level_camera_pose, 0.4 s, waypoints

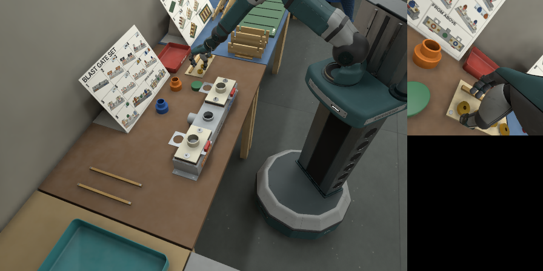R -62 925 1208, 1 100 0, -83 0 56, 45, tips 15 17 125, 24 77 126, 6 77 125. Base. Camera 1801, -3 78 63, 100 4 0
R484731552501600500417500556045t500500500i500500500m500500500 B500500500

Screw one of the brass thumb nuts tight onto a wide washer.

R485733552500600500417500556040t500501500i500499501m500498501
